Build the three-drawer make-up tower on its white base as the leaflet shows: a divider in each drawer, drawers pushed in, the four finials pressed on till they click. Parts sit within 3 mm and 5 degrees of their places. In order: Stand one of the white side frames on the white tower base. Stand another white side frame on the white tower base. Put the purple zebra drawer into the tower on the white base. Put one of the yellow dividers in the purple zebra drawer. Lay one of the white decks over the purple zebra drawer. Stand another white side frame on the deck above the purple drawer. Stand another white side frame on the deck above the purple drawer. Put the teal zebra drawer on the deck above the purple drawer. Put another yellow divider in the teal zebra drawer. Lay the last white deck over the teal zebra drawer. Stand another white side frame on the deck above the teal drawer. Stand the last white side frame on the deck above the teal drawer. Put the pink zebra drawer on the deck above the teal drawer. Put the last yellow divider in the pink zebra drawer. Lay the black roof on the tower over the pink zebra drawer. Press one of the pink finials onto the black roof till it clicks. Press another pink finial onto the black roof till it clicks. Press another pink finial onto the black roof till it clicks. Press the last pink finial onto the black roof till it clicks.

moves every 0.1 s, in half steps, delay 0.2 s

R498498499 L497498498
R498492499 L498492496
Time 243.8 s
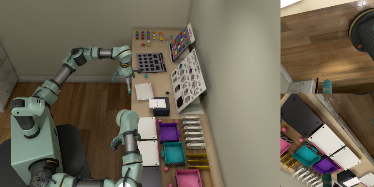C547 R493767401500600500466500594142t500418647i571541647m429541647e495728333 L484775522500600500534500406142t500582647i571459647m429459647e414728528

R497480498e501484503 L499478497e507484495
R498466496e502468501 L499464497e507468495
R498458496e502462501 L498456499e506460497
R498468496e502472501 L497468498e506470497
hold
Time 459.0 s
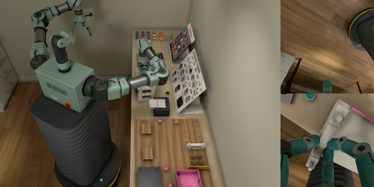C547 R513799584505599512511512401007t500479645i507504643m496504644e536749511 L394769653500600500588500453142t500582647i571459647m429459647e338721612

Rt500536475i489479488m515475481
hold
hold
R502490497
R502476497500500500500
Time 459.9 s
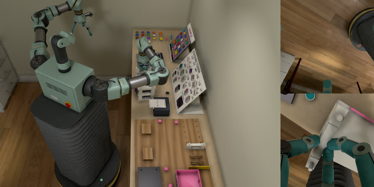C547 R513797584505599512511512401007t500479645i507504643m496504644e536748511 L395769654500600500588500453142t500582647i571459647m429459647e338721612

R501492498496502511500
R501496498
hold
hold
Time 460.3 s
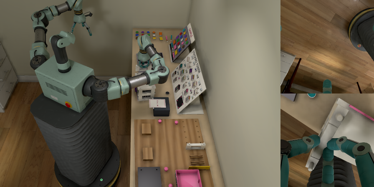C547 R513793584500599511510511401007t500479645i507504644m496504644e536746511 L394769653500600500588500453142t500582647i571459647m429459647e338721612

hold
R497498498499502490500
R497500498497502482500
R496510500496502484500
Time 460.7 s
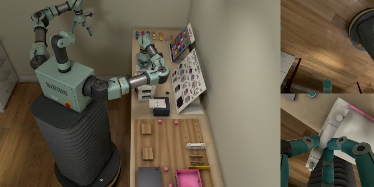C547 R513793584499599510510510401007t500479645i507504644m496504644e536746511 L394769653500600500588500453142t500582647i571459647m429459647e338721612

R497516498
R498520499499500497500
R499518497
R500516496
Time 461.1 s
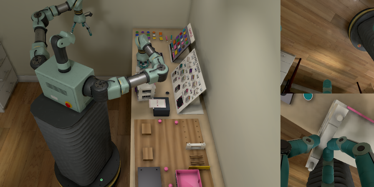C547 R513795584508599508509507401007t500479645i507504644m496504644e535745514 L394769653500600500588500453142t500582647i571459647m429459647e338721612

R500514496
R499512497
R498512499i489478486
hold
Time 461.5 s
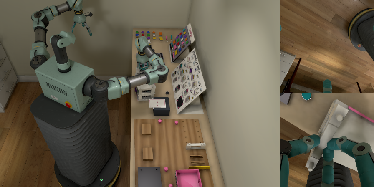C547 R513799583508599508509507401007t500479645i507504644m496504644e535747514 L394769653500600500588500453142t500582647i571459647m429459647e338721612

hold
hold
Rt500529483i488486490m514482486
R499496497t500511495i497494497m504494496
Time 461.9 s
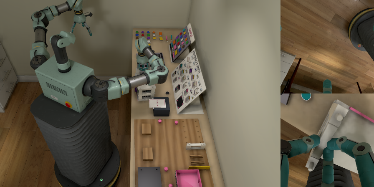C547 R513800584508599508509508401007t500479645i507504643m496504644e535748514 L394769653500600500588500453142t500582647i571459647m429459647e338721612

Rt500499500i501500500m499500500
R499494497t500498500i502500500m498500500
R499488497t500497500i503501500m497501500
R499478497t500497500i504501500m496501500
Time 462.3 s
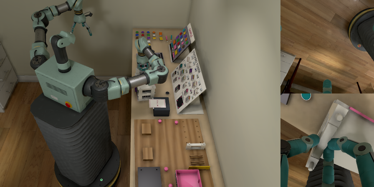C547 R513800584508599508509508401011t500477646i508505644m495506644e535748514 L394769653500600500588500453142t500582647i571459647m429459647e338721612

R499460497t500492500i514507502m484508501
R500446496m484507502
R507438483t500497501i510506502
R518442464t500502500
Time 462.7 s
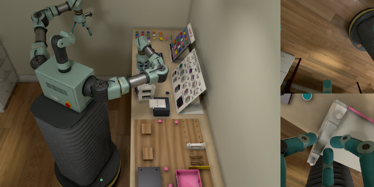C547 R513796584508599508509508401026t500471646i516508645m486509645e535746514 L394769653500600500588500453142t500582647i571459647m429459647e338721612

R536464438499502502500t500505501i502502501
R550490413
R562510392501502503500
R567520384
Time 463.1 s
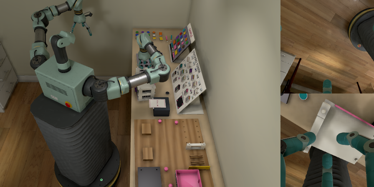C547 R517788577508599508509508401038t500472647i522513646m477513646e537740509 L394769653500600500588500453142t500582647i571459647m429459647e338721612

R570522379501502503500
R570524379
R569524380
R569524380499500502500
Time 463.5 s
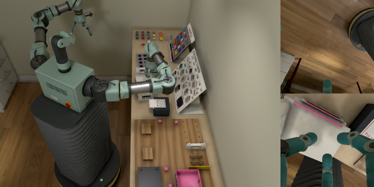C547 R529791557507599509508508401037t500473647i523513647m477513646e543742487 L395769653500600500588500453142t500582647i571459647m429459647e338721612

R569522380
R569522380498502503500
R567522379
R567524379501502503500
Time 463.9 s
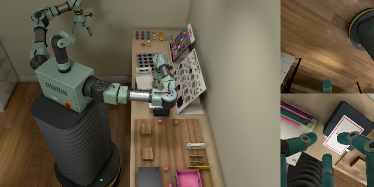C547 R542796536505599509507508401037t500473647i523513647m477513646e544744463 L395769653500600500588500453142t500582647i571459647m429459647e338721612

R569522380
R569522380501502503500
R569522380
R566524381499502502500
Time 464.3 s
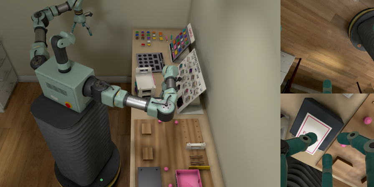C547 R554801515504600509506509401037t500473647i523513647m477513646e539745442 L395769653500600500588500453142t500582647i571459647m429459647e338721612

R568522382
R569522380499502502500
R569522380
R567522379
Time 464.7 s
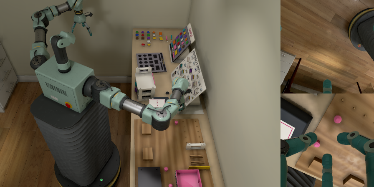C547 R567805494502600509505509401037t500473647i523513647m477513646e532744428 L395769653500600500588500453142t500582647i571459647m429459647e338721612

R566522381500500500500e480500470
R566522381499502502500e488504484
R566522381e495506493
R568522382
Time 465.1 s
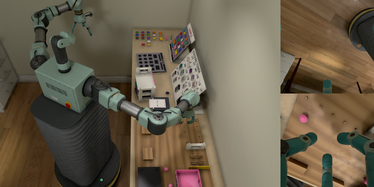C547 R579810473501600509505509400037t500473647i523513647m477513646e527742421 L395769653500600500588500453142t500582647i571459647m429459647e338721612

R565524387500500500500
R558530395
R542538423500500500500
R525544452
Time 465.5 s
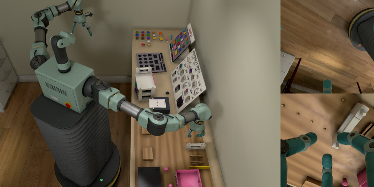C547 R591814452500600509504509400037t500473647i523513647m477513646e527743420 L395769653500600500588500453142t500582647i571459647m429459647e338721612

R510532478
R502514492
hold
hold
